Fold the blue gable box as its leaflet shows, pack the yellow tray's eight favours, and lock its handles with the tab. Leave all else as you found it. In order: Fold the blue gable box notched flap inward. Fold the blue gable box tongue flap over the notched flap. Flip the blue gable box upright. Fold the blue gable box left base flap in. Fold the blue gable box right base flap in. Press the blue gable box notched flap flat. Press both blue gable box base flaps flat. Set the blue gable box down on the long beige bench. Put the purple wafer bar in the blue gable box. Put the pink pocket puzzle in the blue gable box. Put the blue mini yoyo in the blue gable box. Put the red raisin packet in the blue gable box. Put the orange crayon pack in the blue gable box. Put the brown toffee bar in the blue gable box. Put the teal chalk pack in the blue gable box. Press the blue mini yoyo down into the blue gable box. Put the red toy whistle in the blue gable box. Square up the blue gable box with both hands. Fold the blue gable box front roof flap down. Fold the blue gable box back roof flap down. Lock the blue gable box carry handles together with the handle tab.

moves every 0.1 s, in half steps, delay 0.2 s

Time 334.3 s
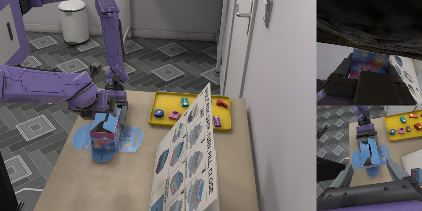C537 R457667466506574567600499492094e401588378 L458702494492535407600500492083e445612587

R495498454541502498500 L500480500
R495498454541504498500 L500478500
R496498453543504497500 L500478500
R496498453542504495500 L500480500
R497498454540504496500 L500480500
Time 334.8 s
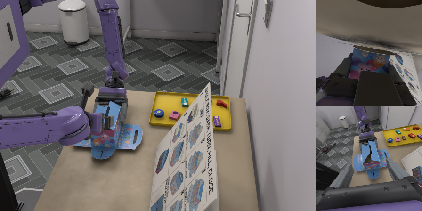C537 R456667457509551586599500490094e388605367 L458698494492535407600500492083e445609588

R498498466528502496500 L500486500
hold
hold
hold
hold
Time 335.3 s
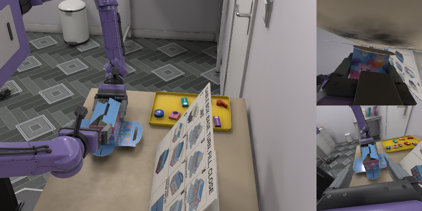C537 R455666451511534593599499488094e382612364 L459696494492535407600500492083e444607589

hold
L505472497499500484500
L510442496497500469500e481466526
L511420495496500455500
L508418497496500453500
L503430498495502451500
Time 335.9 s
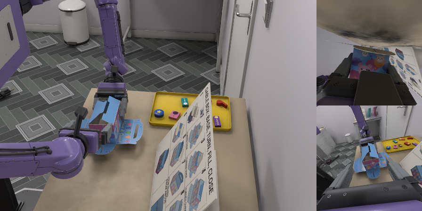C537 R455666451511534593599500488094e382612364 L460691493496535406599490492083e442603592

L504440500495502451500
L503448501495502451500
L504452500495500451500
L504460500495500451500
L504468500495500451500
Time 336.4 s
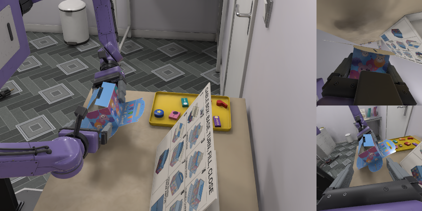C537 R455666451511534593599500488094e382612364 L461677493508531405589454492083e435601602

L503476501495500451500
L503480501495500451500
L503480501495500451500
L503480501495500451500
L503484501497502450500
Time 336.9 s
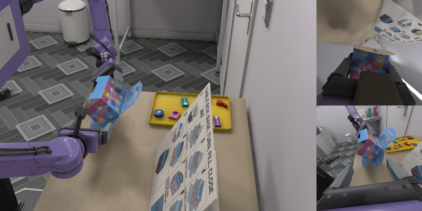C537 R455666451511534593599500488094e382612364 L462672493516525404570429494083e429608609

L502488499497502450500
L503492501495500451500
L502494499495500451500
L501494502495500451500
L501494502495500451500e498520501
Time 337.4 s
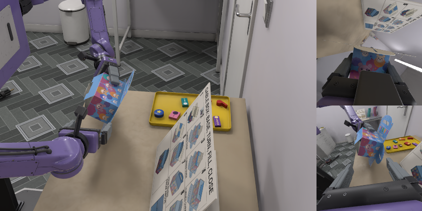C537 R455666451511534593599500488094e382612364 L463669493523514404538408496083e426615613

L500492500495500451500
L501492497495500451500
L501494497495500451500
L500494500495500451500
L500496500495500451500
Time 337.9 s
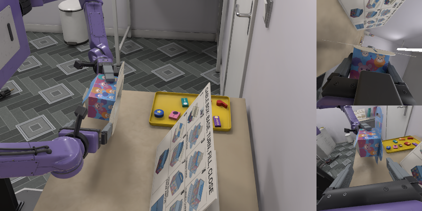C537 R455666451511534593599499488094e382612364 L463667493526503403508400499083e426620612

L498496501495502451500
L498496501495502451500
L498494501495502451500
L498496501495500451500
L497496499493500452500
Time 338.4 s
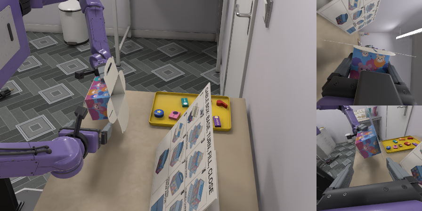C537 R455666451511534593599499488094e382612364 L463666493524491403473404502083e427623611

L498496501495500454500
L497496499495500454500
L497496499495500454500
L497496499495500454500
L498496501496500455500
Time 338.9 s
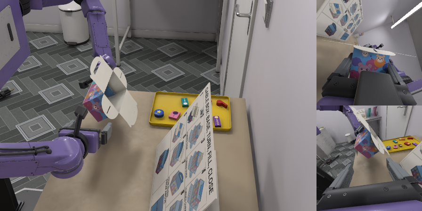C537 R455666451511534593599499488094e382612364 L463665493519480404443418505083e429626609

L496498500496500455500
L496498500496500455500
L496498500495502454500
L497498499495502454500
L497498499495502454500
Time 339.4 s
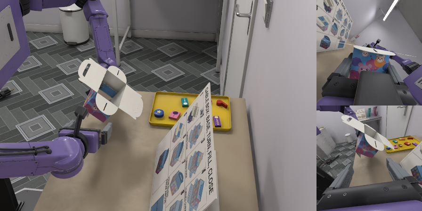C537 R455666451511534593599499488094e382612364 L462664493510471405418443508083e430629607

L497498499495500454500
L497498502495500454500
L496498500495500454500
L496498500496500455500
L496498500496500455500
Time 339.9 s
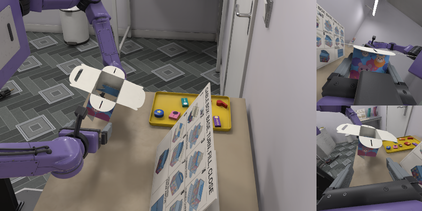C537 R455666451511534593599499488094e382612364 L462664493499466406404473510083e432631604

L496500500497500457500
L497500499497500469500
hold
L500500500
L501500502499500498500
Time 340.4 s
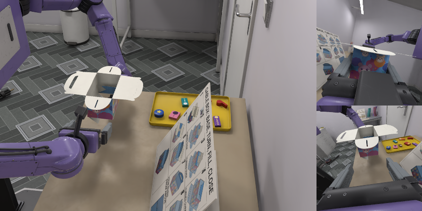C537 R455666451511534593599500488094e382612364 L461663493490465407401499511083e434631602

hold
hold
hold
R502500522
R505502546
R508502566
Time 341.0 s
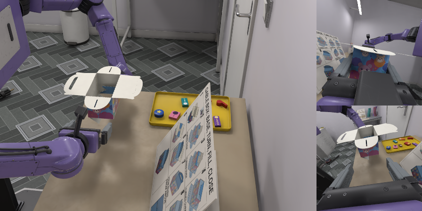C537 R455666451511534593599500488094e382612365 L461663493490465407401499511083e434631602

R510504572
R510502572
R509502570
R508500561
R506500551
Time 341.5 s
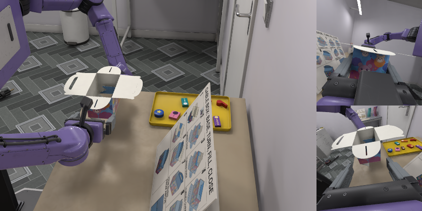C537 R457667464511534593599500489094e392611368 L461663493490465407401499511083e434631602

R503500543
R502500537
R502500525
R501500513
hold
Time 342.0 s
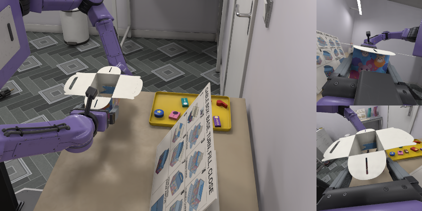C537 R458667474511534593599500489094e399610371 L461663493490465407401499511083e434631602

R500500500500500500497
R500500500500500500496
R500500500500500500497
hold
R500500500500500500497
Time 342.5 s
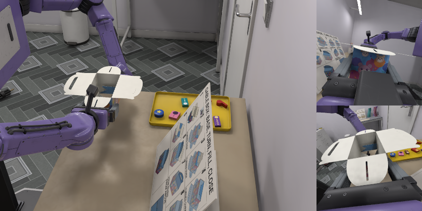C537 R458667474511534593599500488088e399611371 L461663493490465407401499511083e434631602

hold
R498500501500500500497
hold
R500500500500500500497
hold
